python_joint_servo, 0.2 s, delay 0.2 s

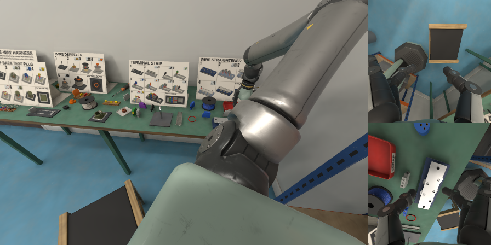R joints 30 133 -80 94 -46 34 -65, 91 -749 116, 0 1 -100, -68 73 1, 54, tips 0 -37 145, 23 102 130, 0 34 146, -23 102 130. L joints 138 30 -123 118 -66 33 -42, 455 149 213, 0 0 -100, 82 -57 0, 57, tips 0 38 145, 23 -102 130, 0 -36 146, -23 -99 133. Torso joints 655. Base. Head -63 43. Camera 91 -76 587, 33 -65 -69, -89 -46 0
right.servo_j([0.528, 2.325, -1.403, 1.639, -0.807, 0.595, -1.130])
right.gripper.move(0.054)
right.move_thumb(0.000, -0.037, 0.145)
right.move_index(0.023, 0.102, 0.130)
right.move_middle(0.000, 0.034, 0.146)
right.move_ring(-0.023, 0.102, 0.130)
left.servo_j([2.411, 0.530, -2.142, 2.067, -1.147, 0.574, -0.725])
left.gripper.move(0.057)
left.move_thumb(0.000, 0.038, 0.145)
left.move_index(0.023, -0.102, 0.130)
left.move_middle(0.000, -0.036, 0.146)
left.move_ring(-0.023, -0.099, 0.133)
torso.move(0.655)
base.move(0.000, 0.000, 0.000)
head.move(-1.094, 0.756)

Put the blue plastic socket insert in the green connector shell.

right.servo_j([0.504, 2.202, -1.607, 1.315, -0.668, 0.752, -1.400])
right.gripper.move(0.053)
right.move_thumb(0.000, -0.036, 0.145)
right.move_index(0.023, 0.104, 0.129)
right.move_ring(-0.023, 0.104, 0.129)
left.move_thumb(0.000, 0.039, 0.144)
left.move_ring(-0.023, -0.103, 0.129)
